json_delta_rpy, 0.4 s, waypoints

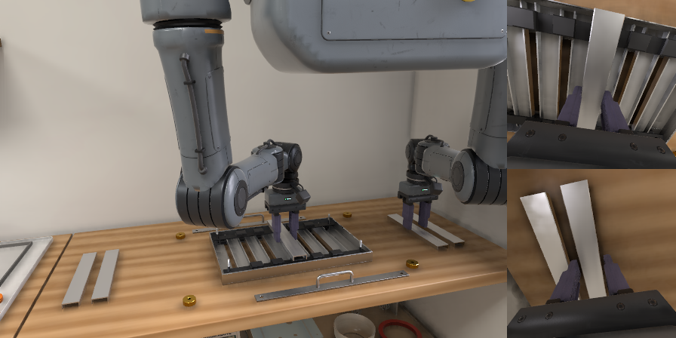R 395 -367 28, 0 0 -100, -5 100 0, 40. L 374 22 46, 0 0 -100, -4 100 0, 34. Base. Camera -473 260 458, 95 -18 -26, -19 -98 -3

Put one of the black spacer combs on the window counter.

{"right": {"position": {"x": -14.6, "y": 55.8, "z": 34.3}, "rotation": {"roll": 0.1, "pitch": 0.0, "yaw": 0.0}}, "left": {"position": {"x": -1.2, "y": 65.5, "z": 23.4}, "rotation": {"roll": 0.1, "pitch": 0.0, "yaw": 0.0}, "grip": 0.25}, "base": {"forward": 0.0, "left": 0.2, "turn_left": 0.0}}
